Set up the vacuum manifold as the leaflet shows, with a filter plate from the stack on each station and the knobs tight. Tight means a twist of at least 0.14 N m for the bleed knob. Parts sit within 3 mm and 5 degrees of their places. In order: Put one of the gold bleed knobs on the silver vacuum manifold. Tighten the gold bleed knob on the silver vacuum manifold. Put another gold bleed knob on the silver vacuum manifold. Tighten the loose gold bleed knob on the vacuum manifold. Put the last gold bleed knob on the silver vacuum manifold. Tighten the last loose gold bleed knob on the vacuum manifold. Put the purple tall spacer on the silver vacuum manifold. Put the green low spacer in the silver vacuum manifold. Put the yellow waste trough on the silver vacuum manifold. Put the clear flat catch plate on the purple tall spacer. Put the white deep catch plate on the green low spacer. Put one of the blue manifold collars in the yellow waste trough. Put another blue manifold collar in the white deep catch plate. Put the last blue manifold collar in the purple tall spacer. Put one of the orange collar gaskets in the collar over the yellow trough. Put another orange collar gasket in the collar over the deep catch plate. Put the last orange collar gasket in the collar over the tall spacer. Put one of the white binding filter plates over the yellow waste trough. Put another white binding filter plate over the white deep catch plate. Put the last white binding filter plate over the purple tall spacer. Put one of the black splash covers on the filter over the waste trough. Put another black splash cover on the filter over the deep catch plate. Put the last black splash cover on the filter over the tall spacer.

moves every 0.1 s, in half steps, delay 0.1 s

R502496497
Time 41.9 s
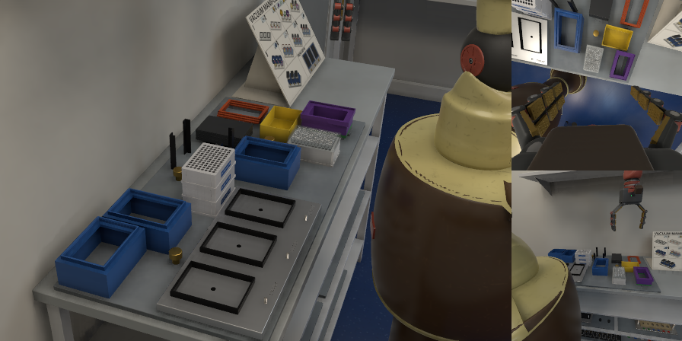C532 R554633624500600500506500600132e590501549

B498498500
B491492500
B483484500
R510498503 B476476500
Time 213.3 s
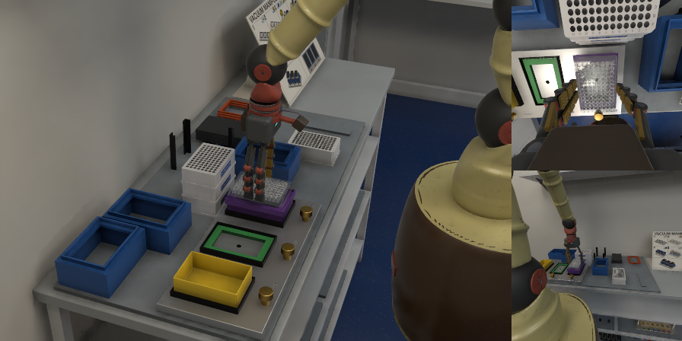C532 R509695549500600500531500595081e578547536

R504512500
R502510501
R502508501
R503508499
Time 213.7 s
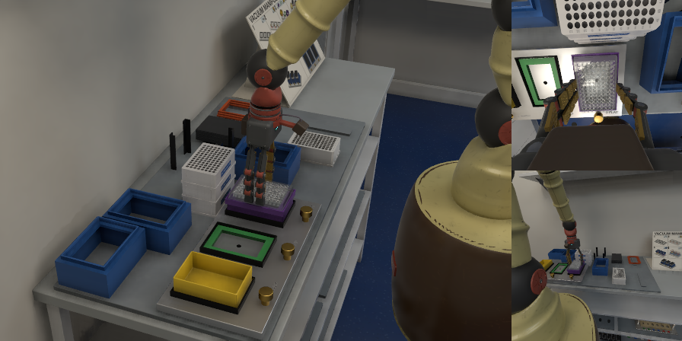C532 R509698550500600500531500595081e577548537

hold
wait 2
R503500502500500500514
hold
hold
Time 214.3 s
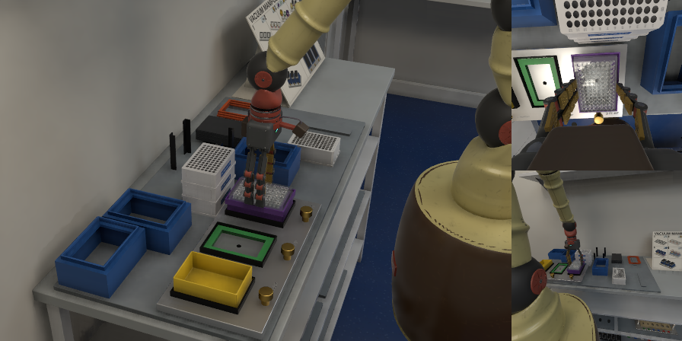C532 R509698549500600500531500595081e576548537

hold
hold
hold
hold
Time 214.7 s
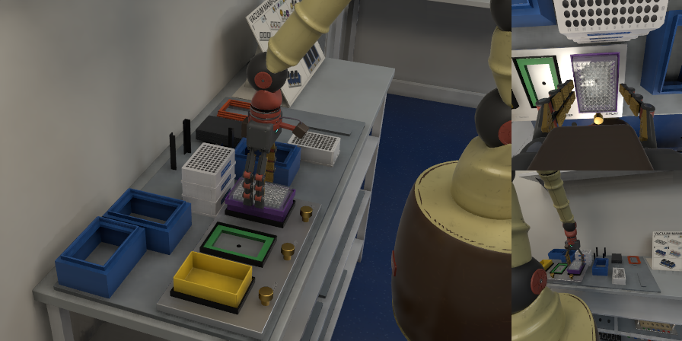C532 R509699550500600500531500595095e576549537

hold
R502484504
R504468509500500500507
R509444520
R515434533
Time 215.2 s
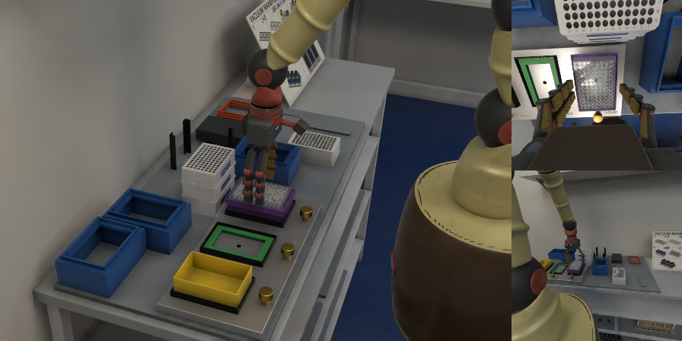C532 R509695551500600500531500595095e580546537

R522440548
R532460563
R539482579
R544494589
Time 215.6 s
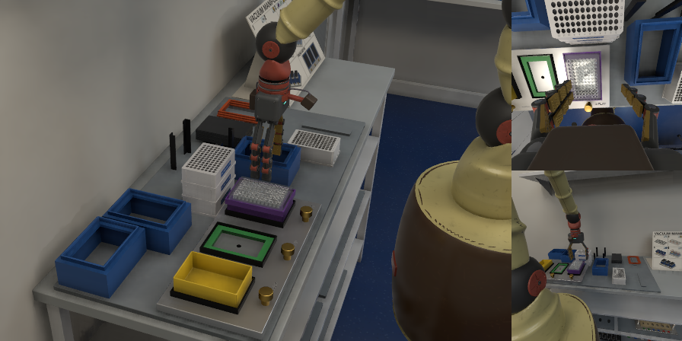C532 R514685561500600500531500595102e588542540

R551502598
R553504602501500498500
R553504606
R549504609
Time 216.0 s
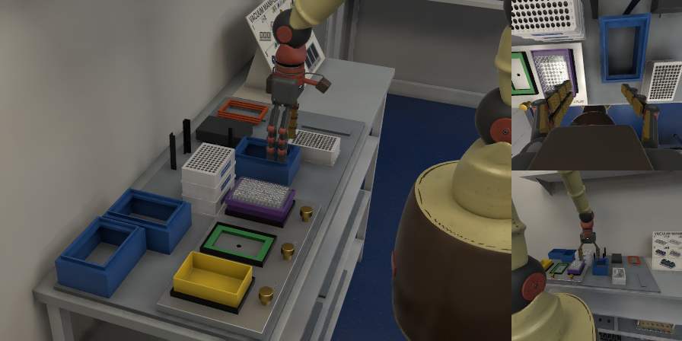C532 R524686580500600499531501595102e591542547

R549504609
R551506605
R550508600
R545512592
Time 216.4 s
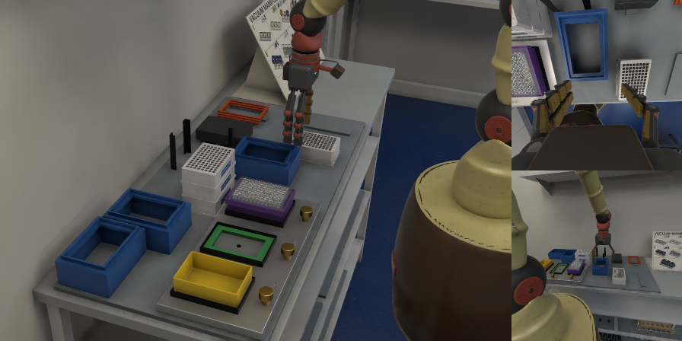C532 R534687602500600498531502595102e592544557

R538524576
R532538563
R524550545
R518554532
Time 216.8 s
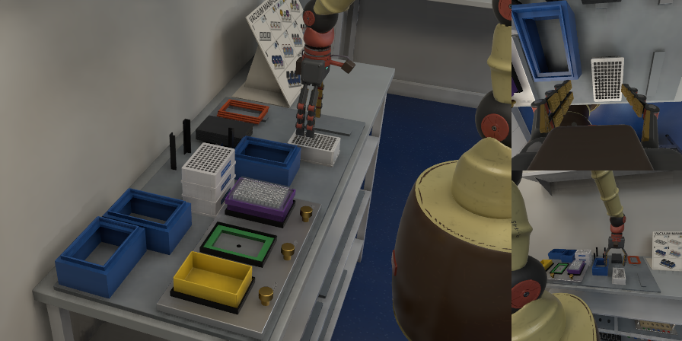C532 R542693617500600499531501595102e591549566

R513544517
R508528507
R503510502
hold
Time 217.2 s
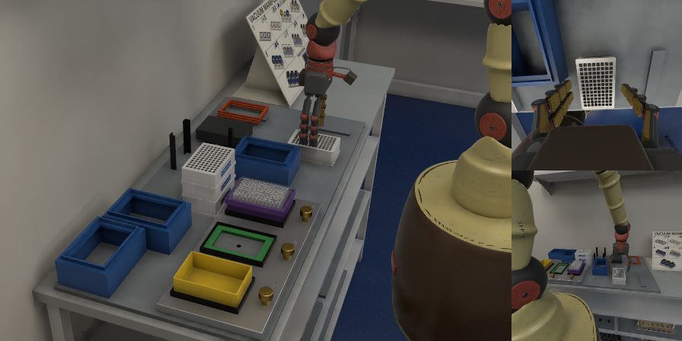C532 R544702621501600499531501595102e589553570

hold
hold
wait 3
R500496496
hold
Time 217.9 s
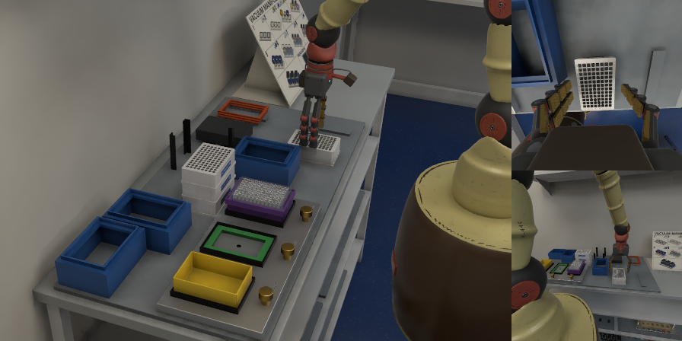C532 R544702621501600500531500595102e589553570

hold
hold
R505510499
R508522498502498501500
R508526498
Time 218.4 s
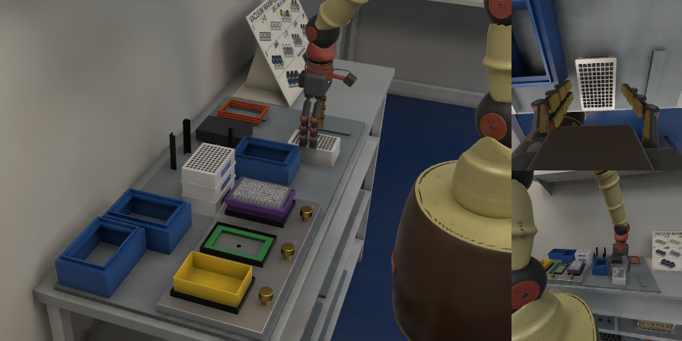C532 R544703621500600500531500595102e588554571

R505520499
R503512499
R501506498
R501500498
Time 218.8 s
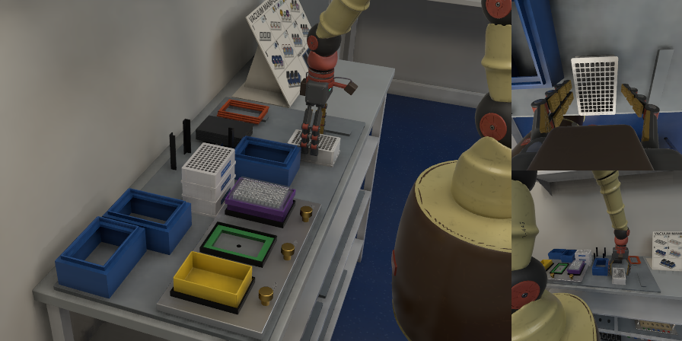C532 R544708621500600500530500595102e587555573

hold
R502496497500500500472
hold
R501496498
hold
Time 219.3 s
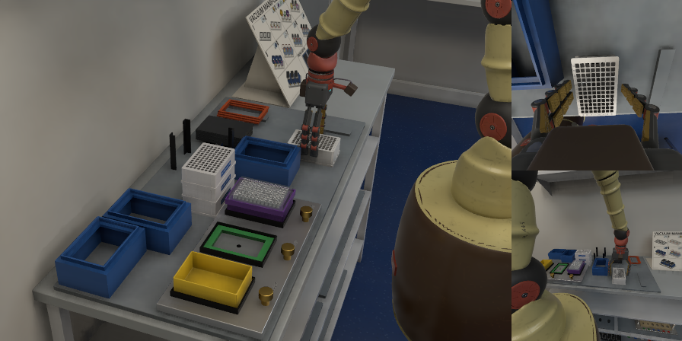C532 R544708621500600500530500595102e587555573

hold
hold
hold
hold
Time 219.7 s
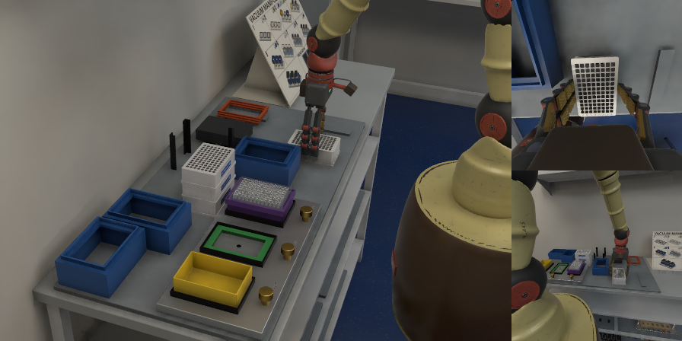C532 R544708621500600500530500595082e587555573

hold
hold
R501496498499500502504
R501488498
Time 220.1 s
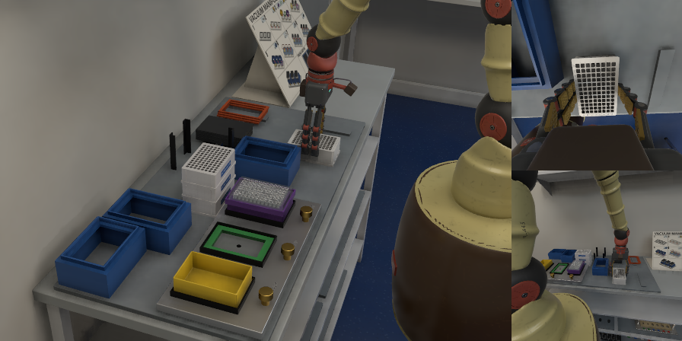C532 R544708621500600500530500595081e587555573

R501478498
R502470497
R503470495
R502474497
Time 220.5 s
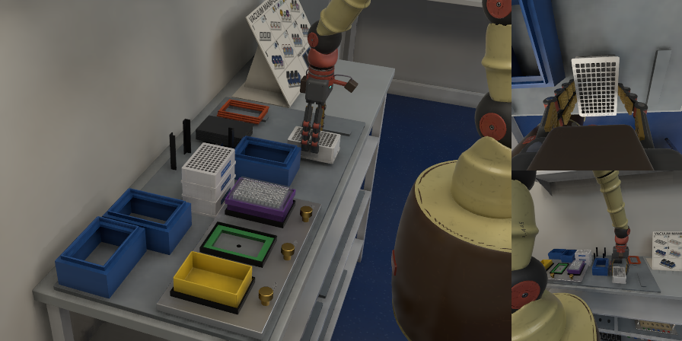C532 R544704621500600500530500595081e589553571

R501480498
R503486499
hold
hold
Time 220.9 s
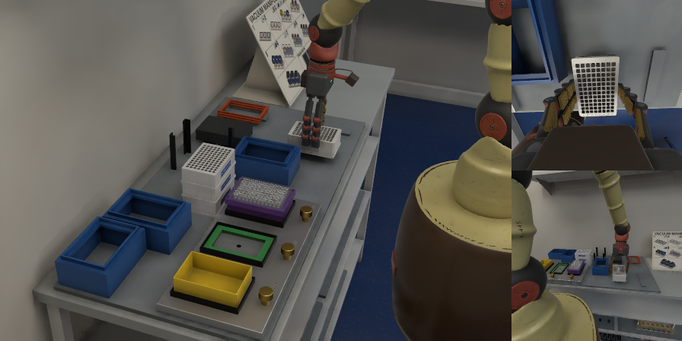C532 R544701621500600500530500595081e590552570

hold
R500484496
R496468491
R491442480
R487426467
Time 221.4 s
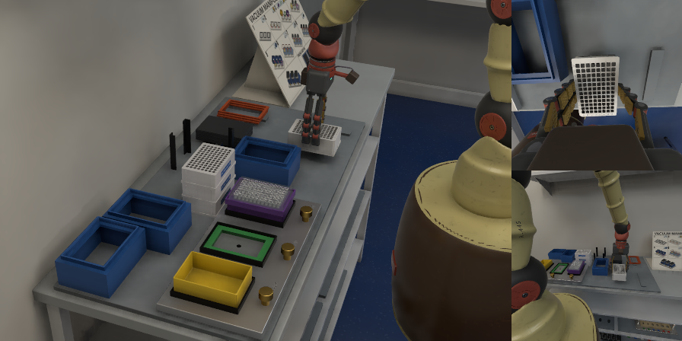C532 R544698620500600500530500595081e591549567

R481424454
R476438439
R472464425
R468484413498500499500
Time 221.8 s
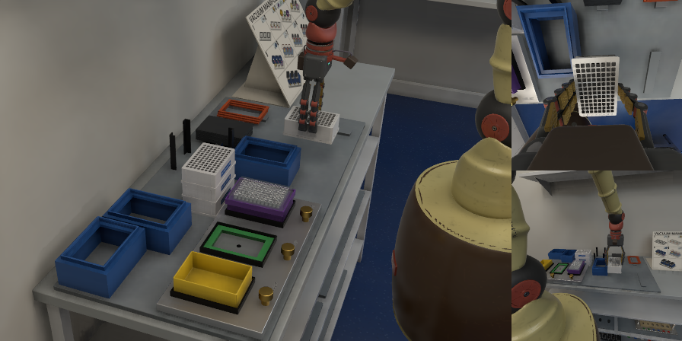C532 R539685610500600501530500595081e595543556

R463496401
R457496397
R456496394
R458496395
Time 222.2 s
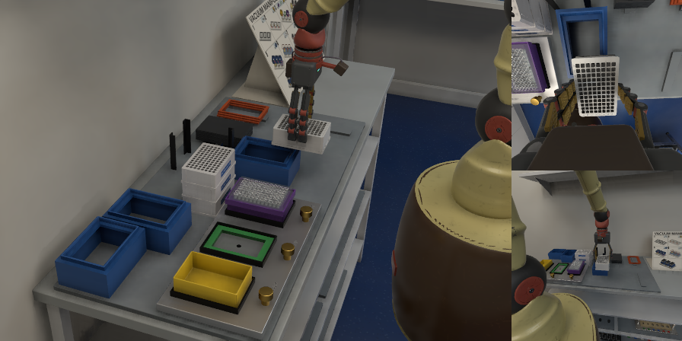C532 R531684591501600501530499595081e594541548

R458496395499500502500
R459496394
R459496394
R456498394497500501500
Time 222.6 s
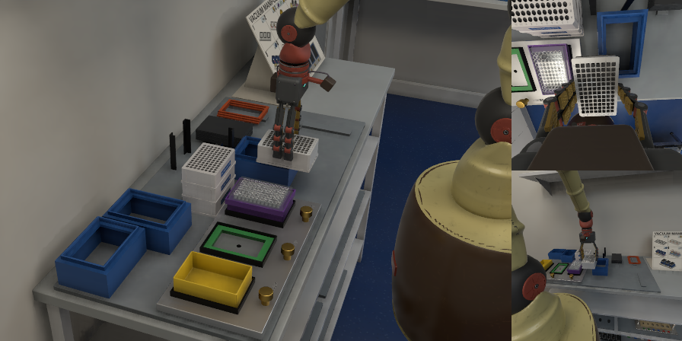C532 R522684570501600501531498595081e591541540

R455498396
R455500396
R455498396
R457496397
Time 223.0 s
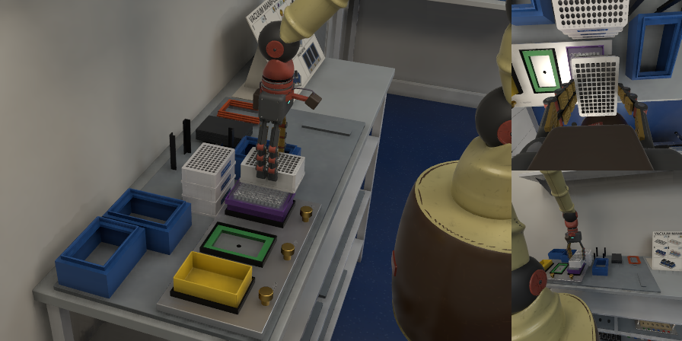C532 R513684549501600501531498595081e586542533

R459496401
R461498405
R463502417
R466508428
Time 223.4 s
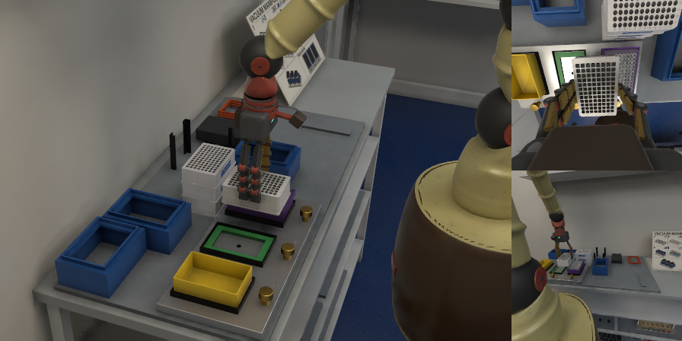C532 R504684529501600501531499595081e581544526

R471522443
R478538454
R487550471
R495554485
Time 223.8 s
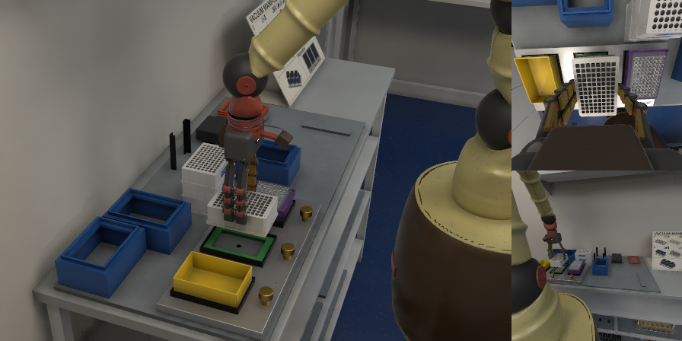C532 R498690517501600501531499595081e573548522

R499542497
R502524501
R502508501
hold
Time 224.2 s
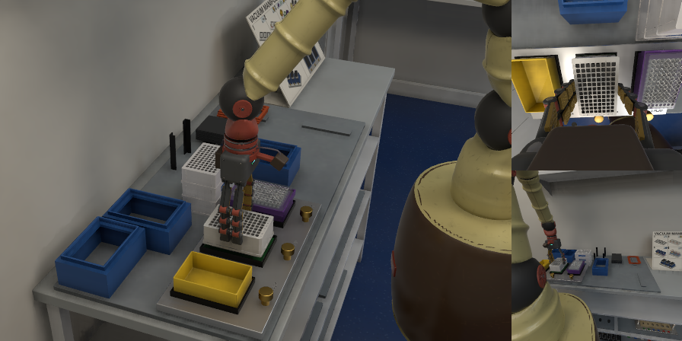C532 R497698516501600500531500595081e569551522

hold
hold
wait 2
R502496504
R503496507
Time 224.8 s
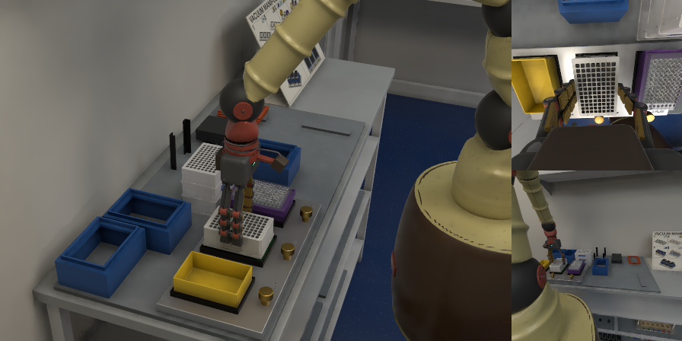C532 R497698516500600500531500595081e569551522

hold
hold
hold
R502500501
R503504502
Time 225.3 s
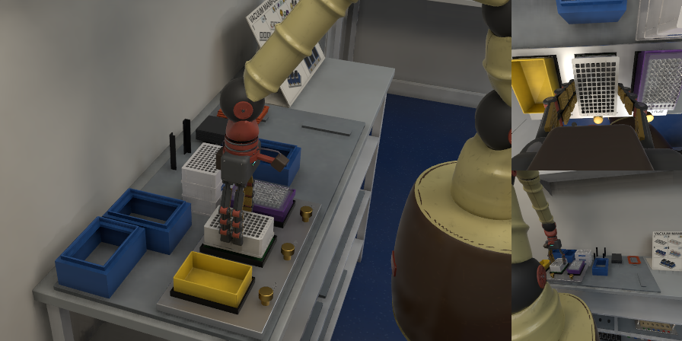C532 R497699516500600500531500595081e569551522

R503508502
R503508502
R503506502
R502502504
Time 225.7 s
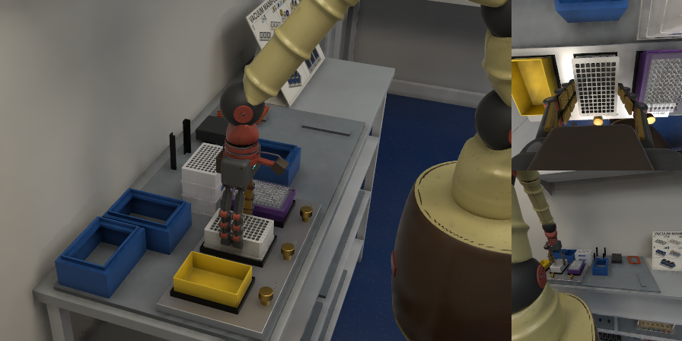C532 R498701516500600500531500595081e568552522

R502500504
hold
hold
R503498502500500500514
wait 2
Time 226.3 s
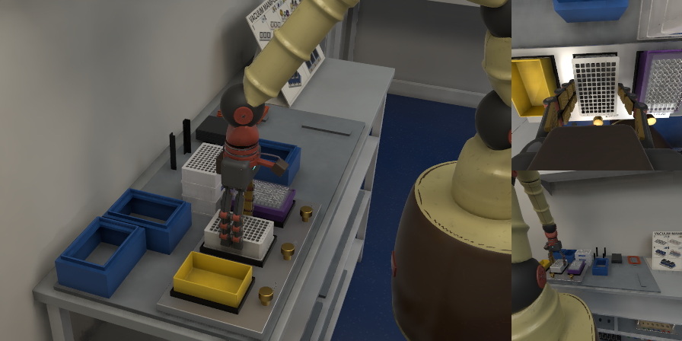C532 R498701517500600500531500595081e568553522

hold
hold
hold
hold
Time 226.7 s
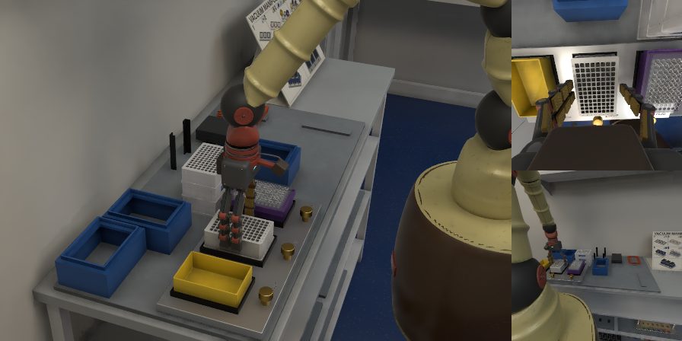C532 R498701517500600500531500595095e568553522

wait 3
R501486503500502500500
R499470502
R489448498500508500500
R480434495500514500534
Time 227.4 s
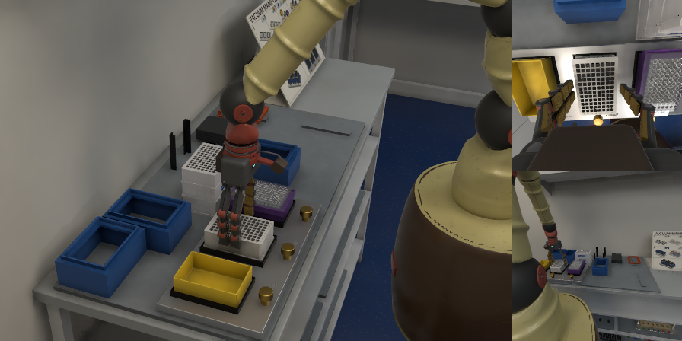C532 R497698517501600500532499595095e570551522

R465440493500524500500
R452460490500534500500
R437486485500544500500
R420498482500552500500
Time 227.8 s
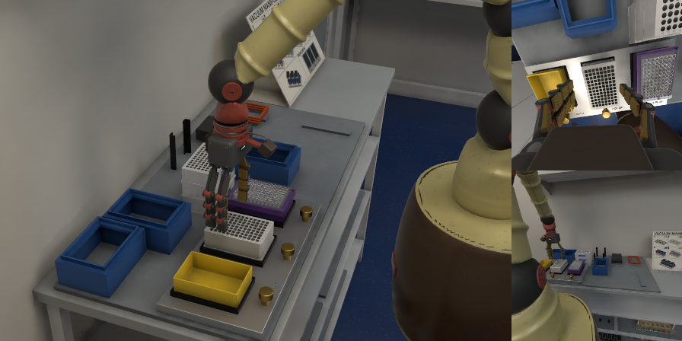C532 R489688515500600500550499587100e568551521

R407508484500560500500
R399510486499566502500
R396512482499570502500
R397512478499572502500
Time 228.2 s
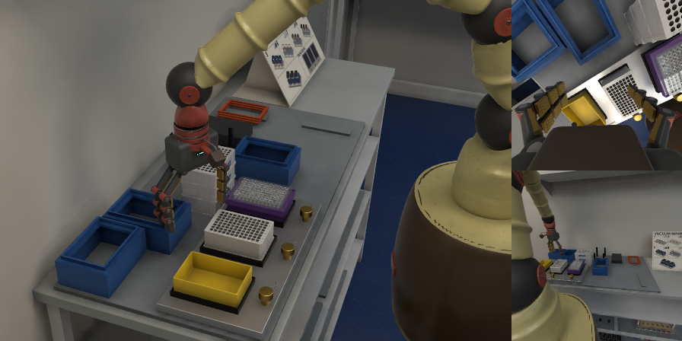C532 R469690512501600500582499558130e553561519

R397512478501572503500
R397510481500570504500
R404506482500566504500
R413504483500560504500
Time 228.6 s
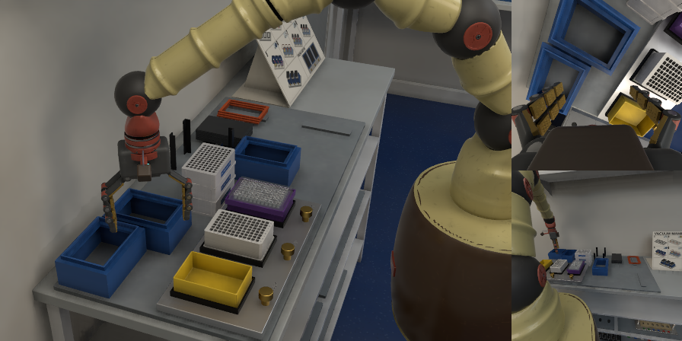C532 R447693508501600500599499511129e539575517

R428504485501550503500
R440506487499540502500
R454514491498530503500
R465518496498522503500
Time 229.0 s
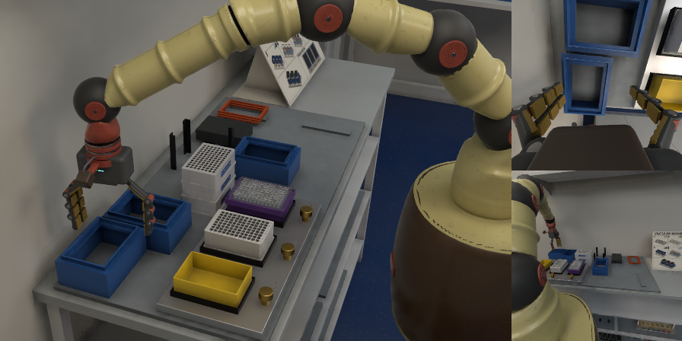C532 R433695505502600500597499477129e530587515

R481518500501512503500
R492510502
R502504501
R503498502499500502500
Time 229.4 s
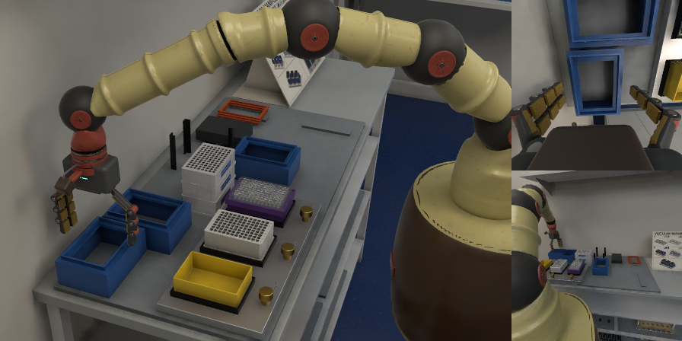C532 R428699505501600500595499469129e528591515

R503496502
hold
R502498501
hold
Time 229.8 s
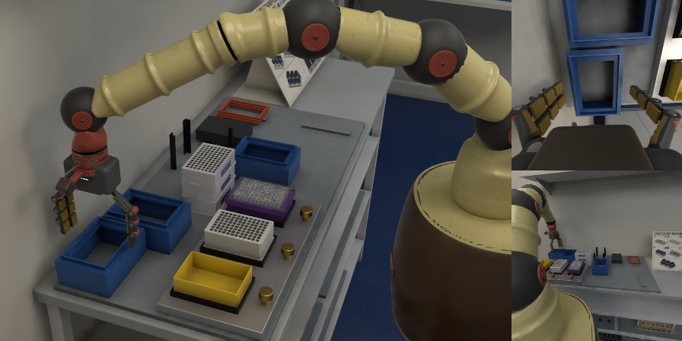C532 R429699505500600500595500469129e528591515

hold
hold
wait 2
R503508502
R503520502
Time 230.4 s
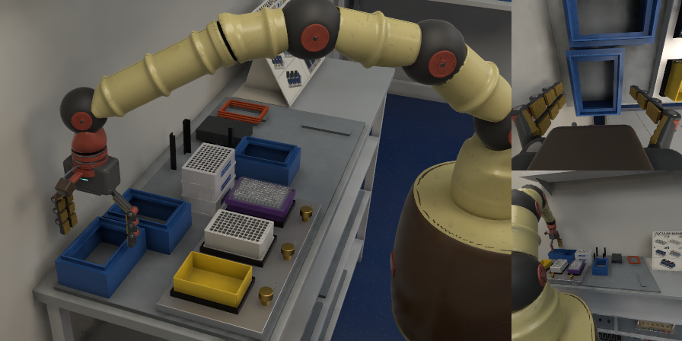C532 R428699505500600500595500469129e528591515

R503526502
R502522501
R503514502
R503508502
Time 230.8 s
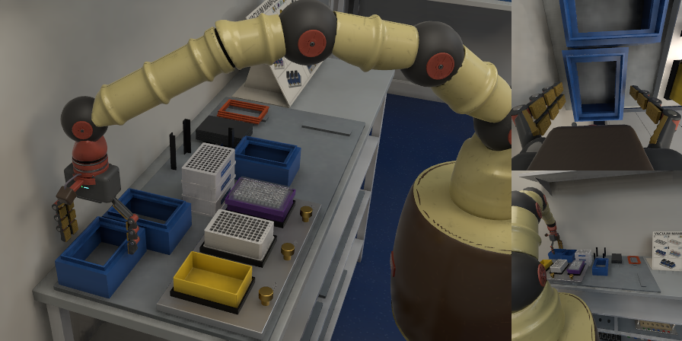C532 R428705505500600500595500469129e527594515

hold
hold
R503496502500500500475
hold
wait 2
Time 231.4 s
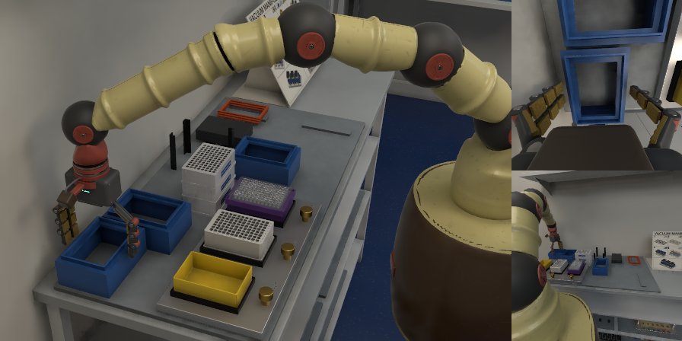C532 R428705505500600500595500469129e527594515

hold
hold
hold
hold
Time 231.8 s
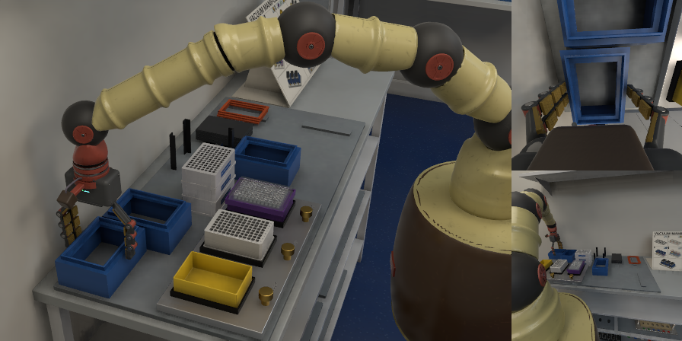C532 R428705505500600500595500469112e527594515

hold
hold
R503494502
R503488502
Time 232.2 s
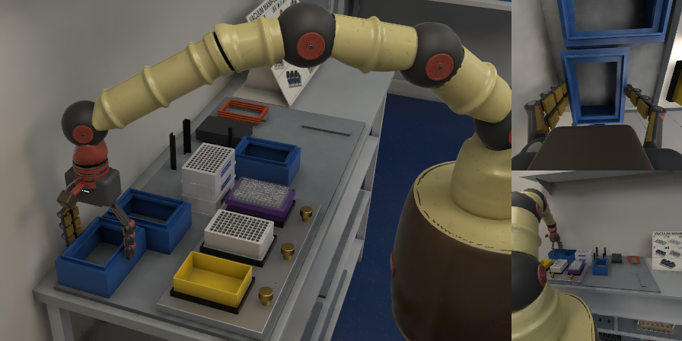C532 R428705505501600500595500469112e527594515

R503476502
R502454501
R501436503
R501422503
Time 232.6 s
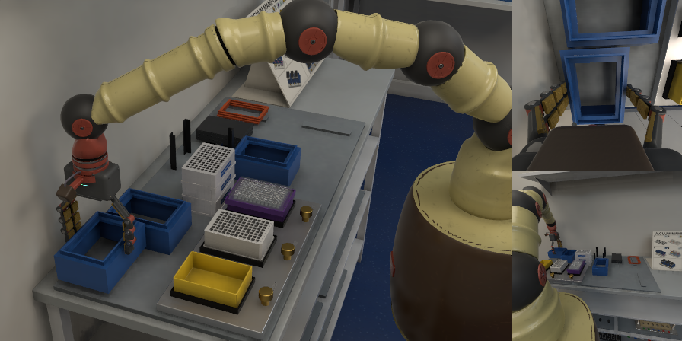C532 R428699505500600500595500469112e528591515

R502424504
R502442504
R502462501
R502482501
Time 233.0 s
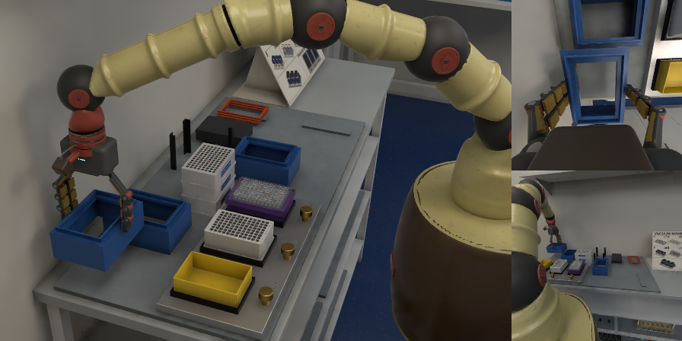C532 R428687505500600500595500469112e530586515

hold
hold
hold
hold
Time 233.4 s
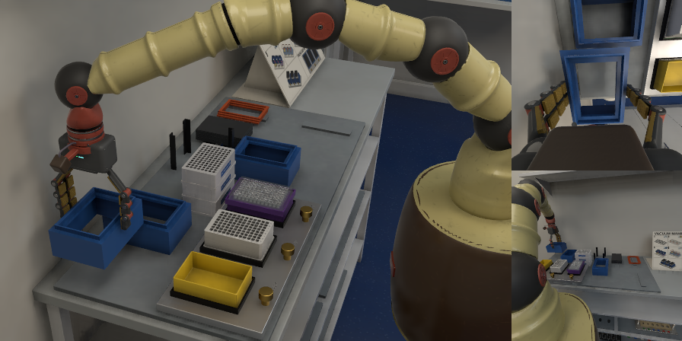C532 R428687505500600500595500469112e530586515

hold
hold
R505494503
hold
hold
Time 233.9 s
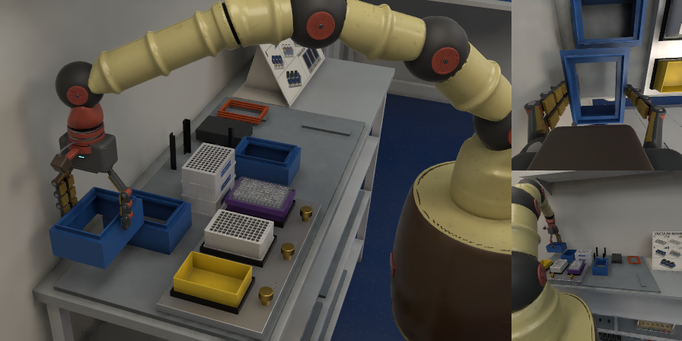C532 R428687505500600500595500469112e530586516

hold
R508488498499496502500
R516480496499490502500
R530470492500480500500
R544466489500470500500
